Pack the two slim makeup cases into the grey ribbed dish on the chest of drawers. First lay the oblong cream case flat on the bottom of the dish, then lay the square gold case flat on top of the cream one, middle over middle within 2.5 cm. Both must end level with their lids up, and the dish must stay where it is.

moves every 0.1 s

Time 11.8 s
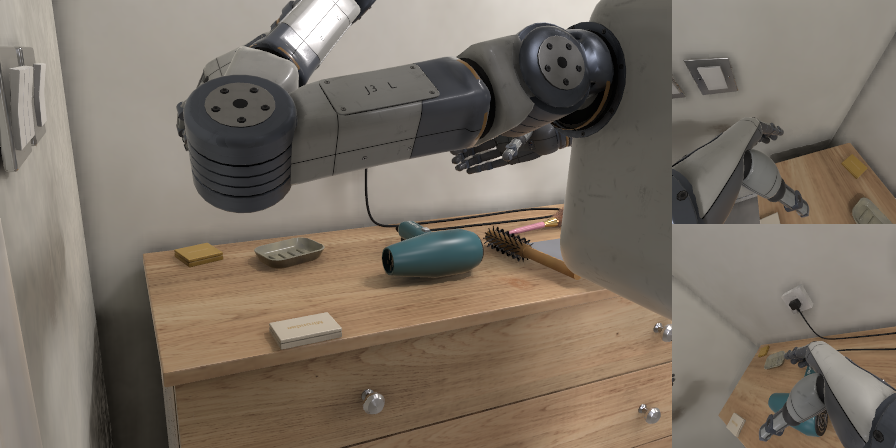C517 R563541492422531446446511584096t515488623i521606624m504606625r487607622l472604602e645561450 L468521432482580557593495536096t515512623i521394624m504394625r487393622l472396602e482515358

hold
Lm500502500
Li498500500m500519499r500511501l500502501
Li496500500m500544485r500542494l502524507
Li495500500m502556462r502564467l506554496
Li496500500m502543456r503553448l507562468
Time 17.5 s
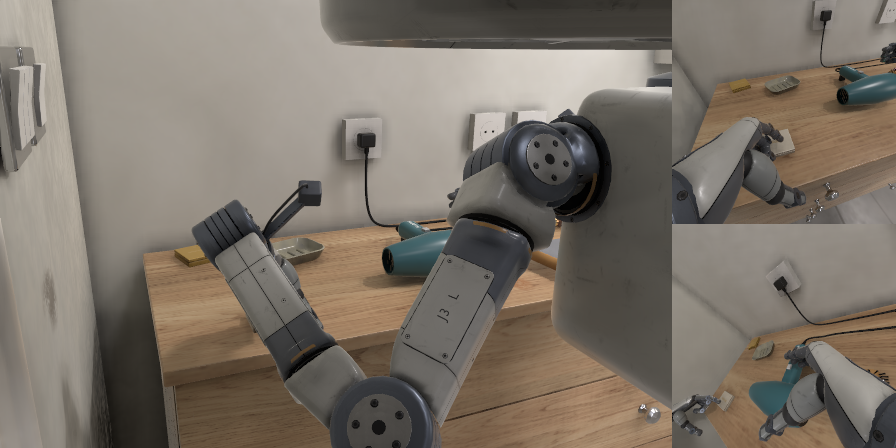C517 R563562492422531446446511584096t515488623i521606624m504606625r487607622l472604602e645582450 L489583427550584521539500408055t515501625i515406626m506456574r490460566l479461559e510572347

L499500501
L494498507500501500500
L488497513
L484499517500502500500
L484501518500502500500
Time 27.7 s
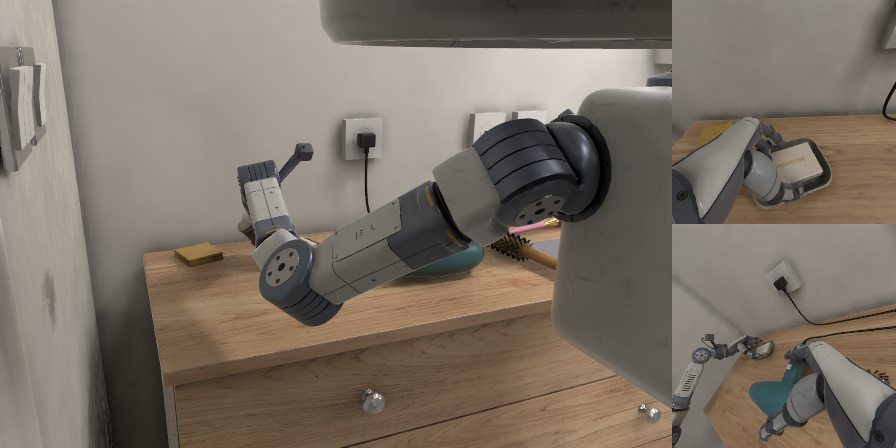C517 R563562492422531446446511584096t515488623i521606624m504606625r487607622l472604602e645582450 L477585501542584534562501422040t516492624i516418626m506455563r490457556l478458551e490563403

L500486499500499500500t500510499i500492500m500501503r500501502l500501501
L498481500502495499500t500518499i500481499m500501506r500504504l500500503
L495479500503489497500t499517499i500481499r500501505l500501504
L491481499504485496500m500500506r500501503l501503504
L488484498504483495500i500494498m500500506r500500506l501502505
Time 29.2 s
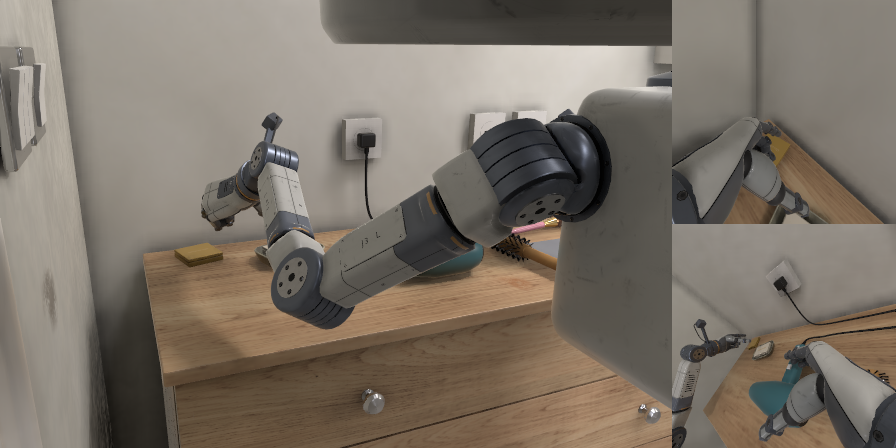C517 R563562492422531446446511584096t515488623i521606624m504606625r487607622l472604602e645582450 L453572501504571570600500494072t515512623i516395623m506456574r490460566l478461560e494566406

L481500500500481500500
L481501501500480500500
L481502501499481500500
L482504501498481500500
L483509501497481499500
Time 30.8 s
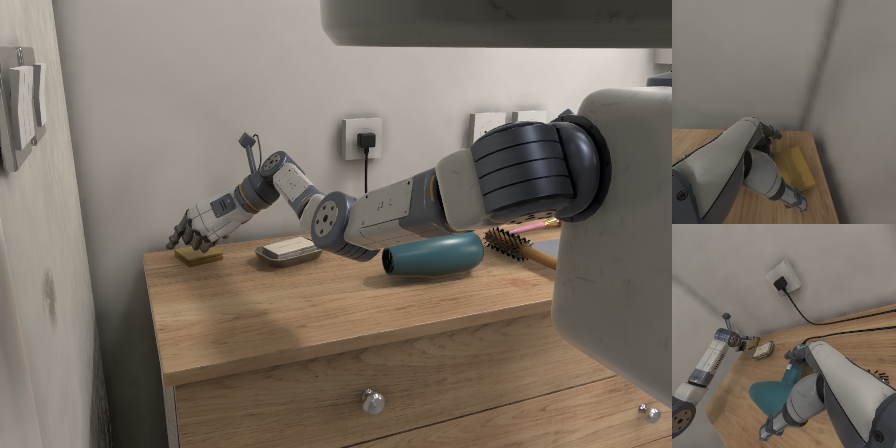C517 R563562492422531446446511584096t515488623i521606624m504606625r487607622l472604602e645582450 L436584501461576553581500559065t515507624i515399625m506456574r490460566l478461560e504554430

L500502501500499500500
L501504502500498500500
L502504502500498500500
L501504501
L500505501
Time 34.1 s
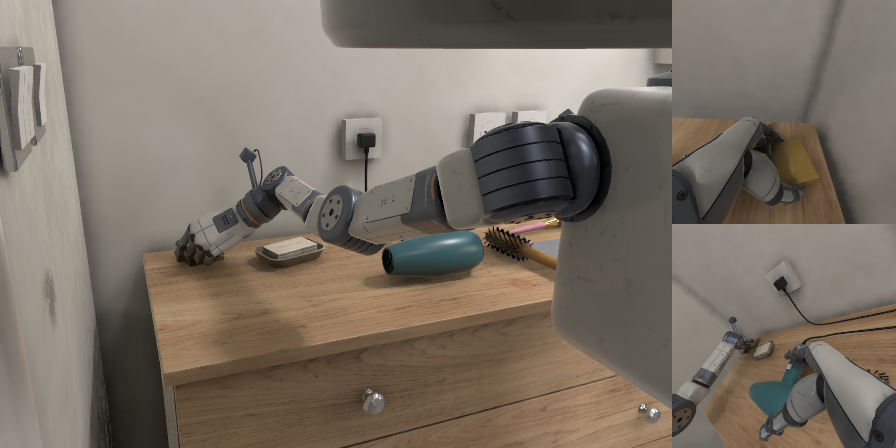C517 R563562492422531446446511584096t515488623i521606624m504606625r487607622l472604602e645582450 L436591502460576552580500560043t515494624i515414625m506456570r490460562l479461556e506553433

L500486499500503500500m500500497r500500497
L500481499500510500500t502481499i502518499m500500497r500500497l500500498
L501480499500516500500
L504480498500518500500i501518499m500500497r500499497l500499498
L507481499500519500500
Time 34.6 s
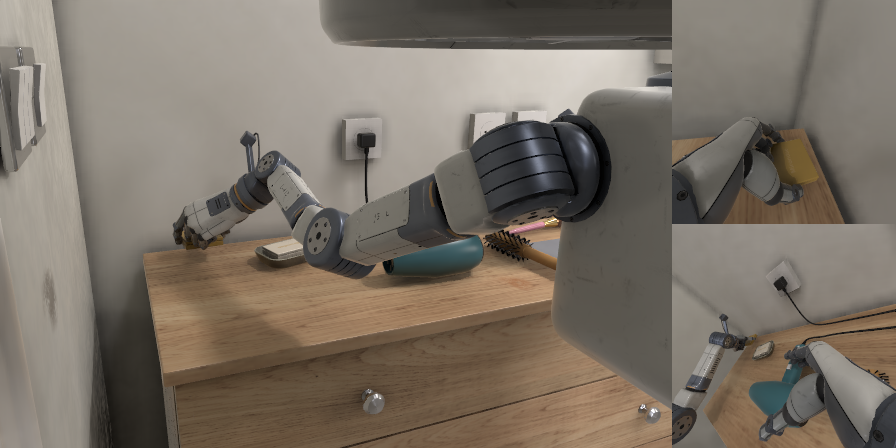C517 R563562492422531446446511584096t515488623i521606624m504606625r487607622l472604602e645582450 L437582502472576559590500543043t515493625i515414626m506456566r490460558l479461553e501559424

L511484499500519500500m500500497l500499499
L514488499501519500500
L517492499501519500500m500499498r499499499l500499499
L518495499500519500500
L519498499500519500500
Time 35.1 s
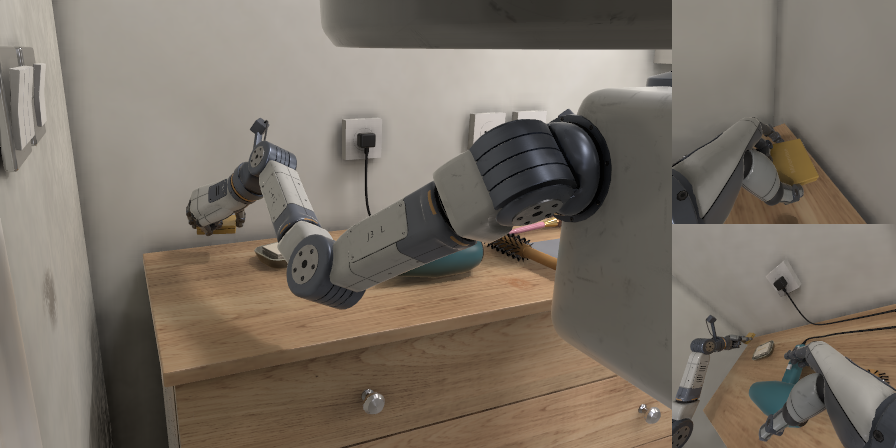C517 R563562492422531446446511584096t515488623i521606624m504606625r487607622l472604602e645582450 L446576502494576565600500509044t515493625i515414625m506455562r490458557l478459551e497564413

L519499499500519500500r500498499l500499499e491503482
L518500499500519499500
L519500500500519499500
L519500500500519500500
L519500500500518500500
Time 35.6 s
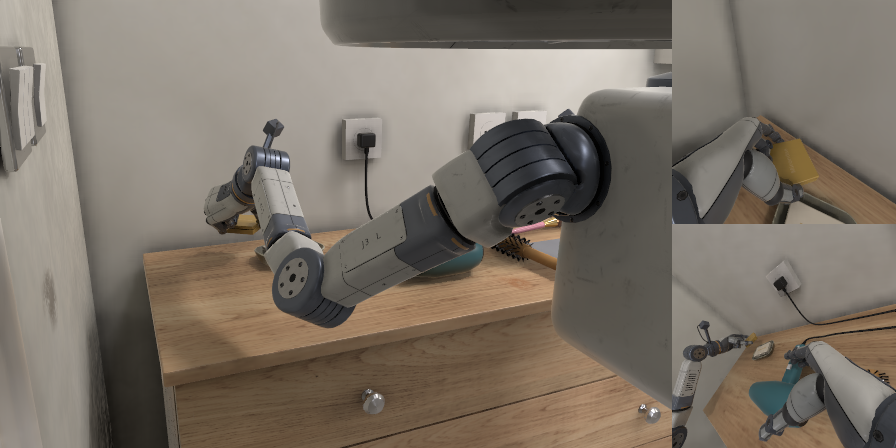C517 R563562492422531446446511584096t515488623i521606624m504606625r487607622l472604602e645582450 L457575501517576563596500473044t515493625i515414625m506455562r490457556l478458550e494566405

L519499500500519500500
L519500500500519500500
L518500500500518500500
L519500500500519500500
L519501500500519500500
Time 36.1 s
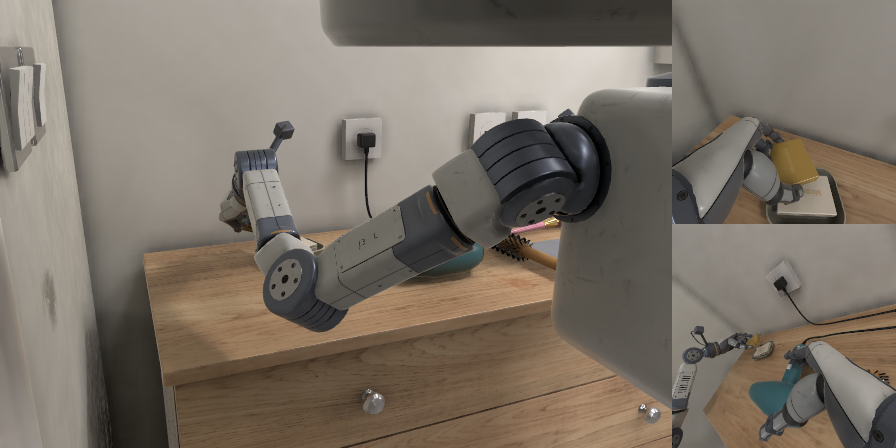C517 R563562492422531446446511584096t515488623i521606624m504606625r487607622l472604602e645582450 L468575501538576553582500442044t515493625i515414625m506455562r490457556l478458550e491565402

L519502500500519500500
L518506501500517500500
L514510501500514500500
L509511501500508499500
L503509500
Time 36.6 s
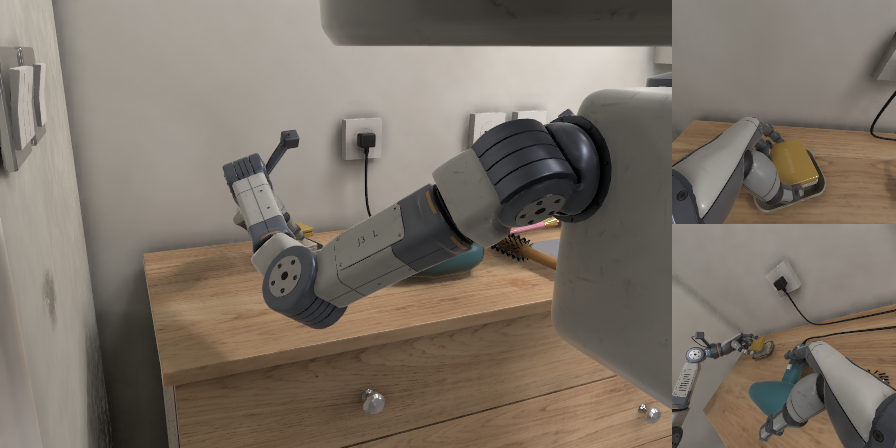C517 R563562492422531446446511584096t515488623i521606624m504606625r487607622l472604602e645582450 L477579501551575541563500422044t515493625i515414625m506455562r490457556l478458550e492564403

L501507499500500500500
hold
hold
hold
L500501499501500499500
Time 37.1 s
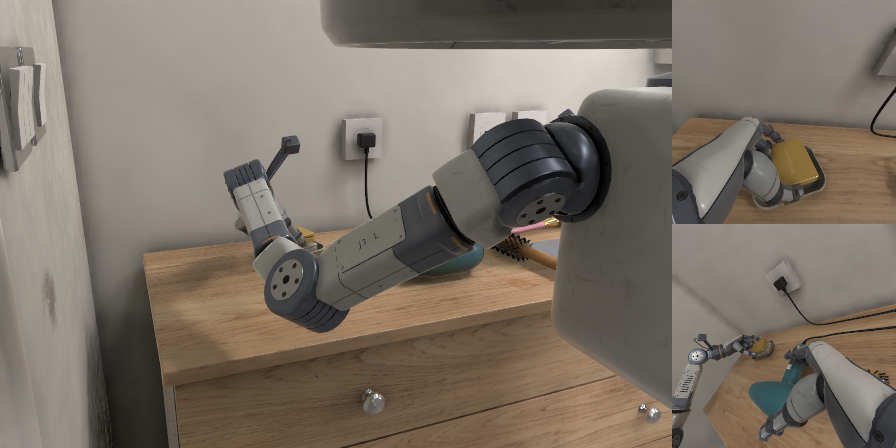C517 R563562492422531446446511584096t515488623i521606624m504606625r487607622l472604602e645582450 L477581501551575541563500422044t515493625i515414625m506455562r490457556l478458550e492565402

L501502498503500497500
L501503497504500496500
L501503496503500496500
L501503497
L500503499501500499500
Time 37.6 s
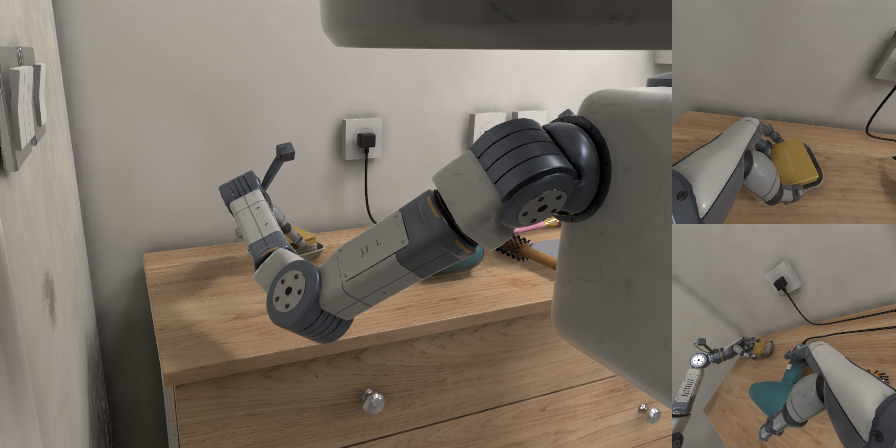C517 R563562492422531446446511584096t515488623i521606624m504606625r487607622l472604602e645582450 L478582499555570545563500422044t515493625i515414625m506455562r490457556l478458550e493567400

L500504500
L500505500
L500505500
L500505500
L500500500
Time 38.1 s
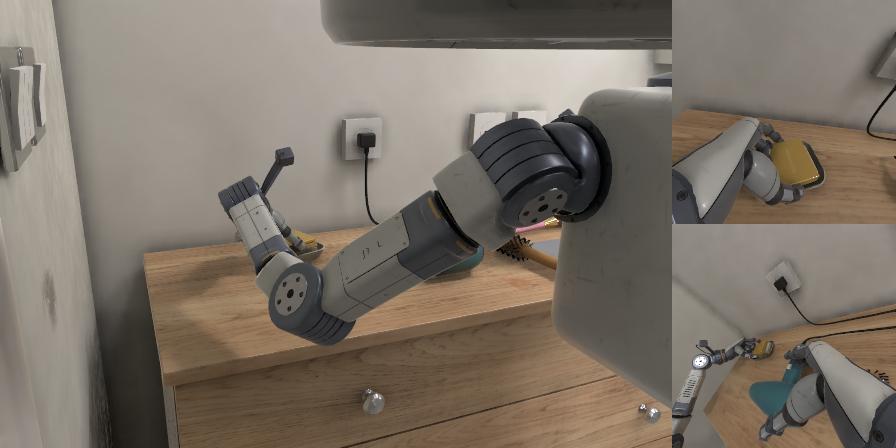C517 R563562492422531446446511584096t515488623i521606624m504606625r487607622l472604602e645582450 L478584499555570545563501422044t517493625i515414625m506455562r490457556l478458550e493568399

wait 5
Lt499486499i501514499
L501500500t500495500i501505500
Lt500501500i500499500
Lt501503500i500497500
Lt501505500i500495500
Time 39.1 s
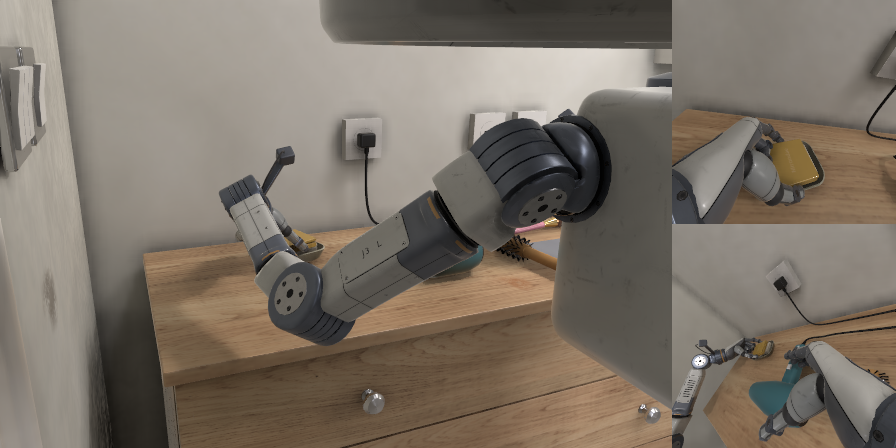C517 R563562492422531446446511584096t515488623i521606624m504606625r487607622l472604602e645582450 L478583499555570545563500422047t516496624i515411625m506455562r490457556l478458550e493568399

Lt500512500i500487500m500501505r500502504l500502504
Lt499510500i500489500m500502507r500501503l500501503
Li500494500m500501508r500502507l501502506
Lt499501500m500500506r500501504l500501502
Lm500500505l501502503
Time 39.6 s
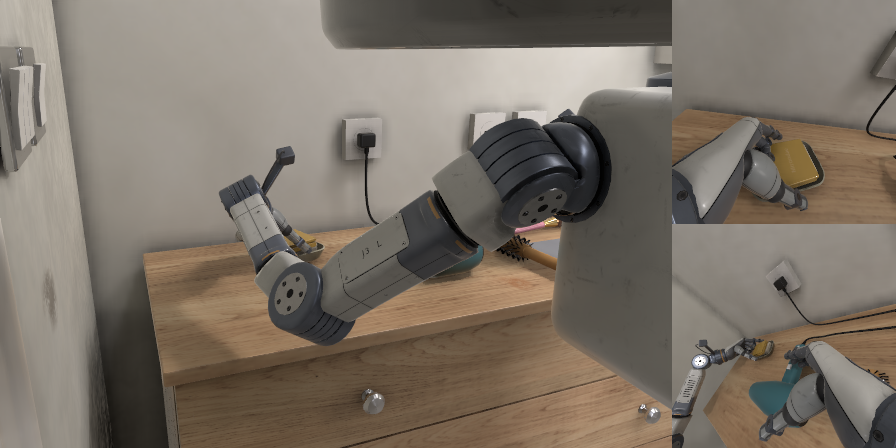C517 R563562492422531446446511584096t515488623i521606624m504606625r487607622l472604602e645582450 L478583499555570545563500422063t515506625i515400626m506456571r490459562l478460556e493568399

Lr500500502l501501503
L500498500m500500502r500500502
L500495500r500500502
L500489500r500500502l500500501
L500482499l500500501
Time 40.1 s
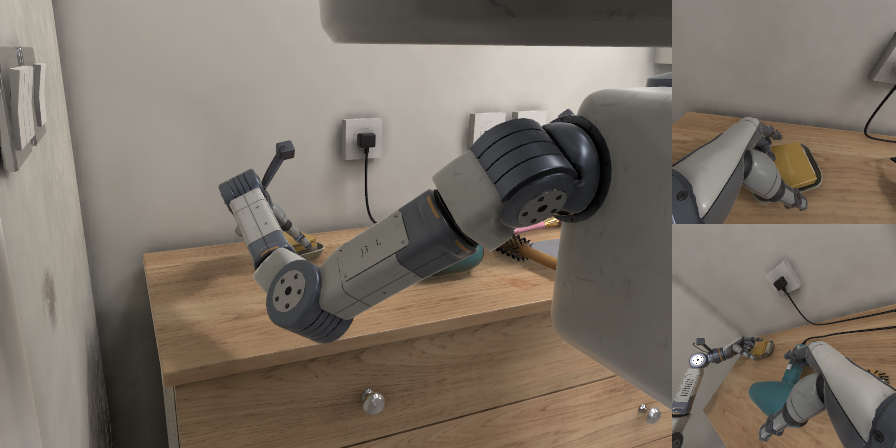C517 R563562492422531446446511584096t515488623i521606624m504606625r487607622l472604602e645582450 L478580499555570545563500422062t515506625i515400626m506457574r490459565l479461559e493567400

L502473496r500501501
L505466490
L510464481
L514465474499500500500
L516469470
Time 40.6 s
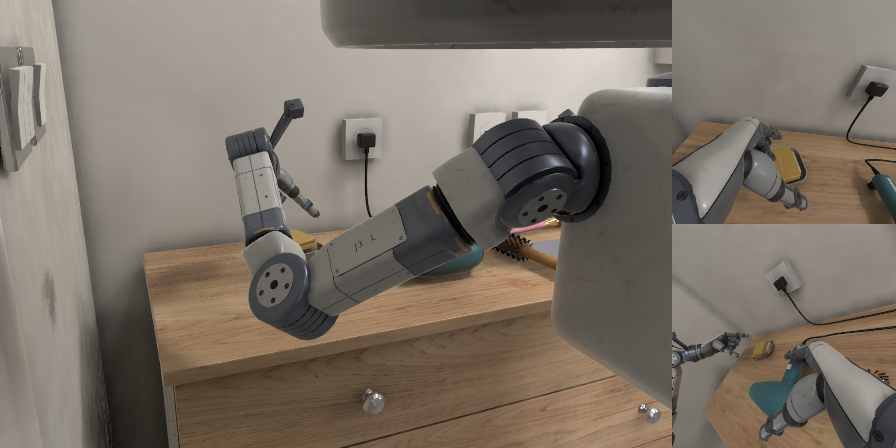C517 R563562492422531446446511584096t515488623i521606624m504606625r487607622l472604602e645582450 L483562490555571545563500423062t515506625i515400626m506457574r490460566l479461559e489563395

L517473469
L514480474
L510487482
L506493489
L503497495
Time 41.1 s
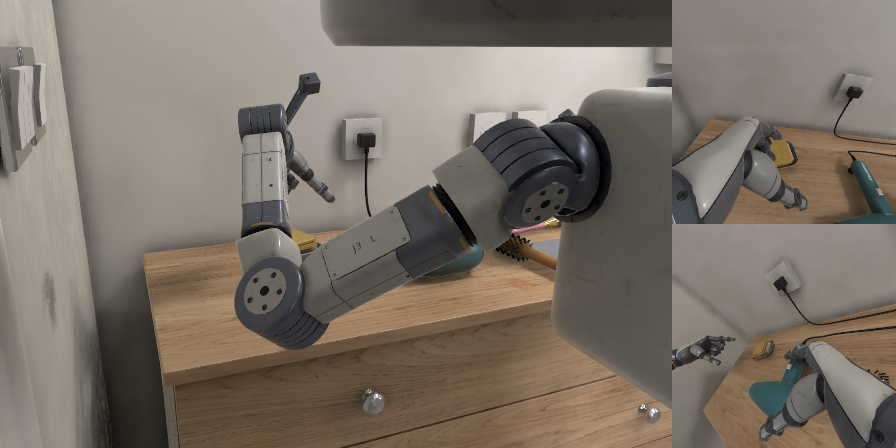C517 R563562492422531446446511584096t515488623i521606624m504606625r487607622l472604602e645582450 L489554480555571544563500422062t515506625i515400626m506457574r490460566l479461559e486561386

hold
hold
hold
hold
hold
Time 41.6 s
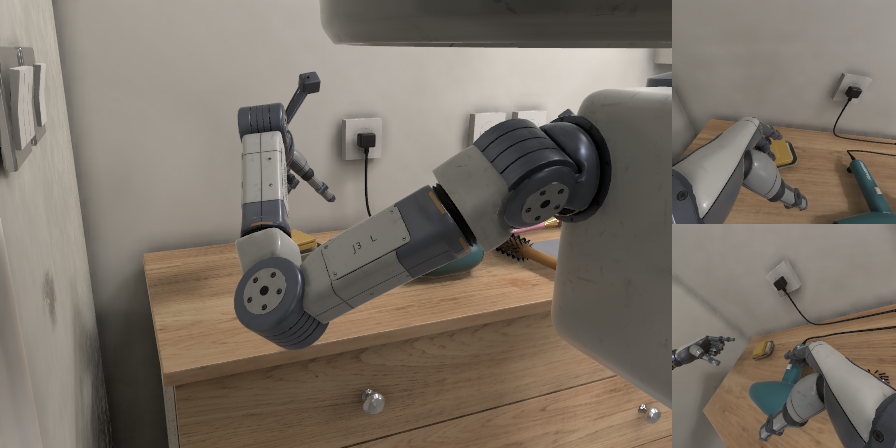C517 R563562492422531446446511584096t515488623i521606624m504606625r487607622l472604602e645582450 L489554480555571544563500422062t515506625i515400626m506457574r490460566l479461559e486561386

hold
hold
hold
hold
hold
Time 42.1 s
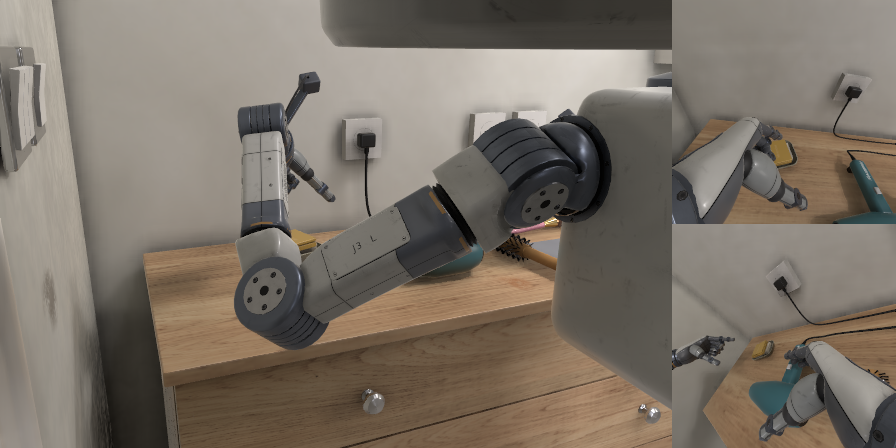C517 R563562492422531446446511584096t515488623i521606624m504606625r487607622l472604602e645582450 L489554480555571544563500422062t515506625i515400626m506457574r490460566l479461559e486561386

done
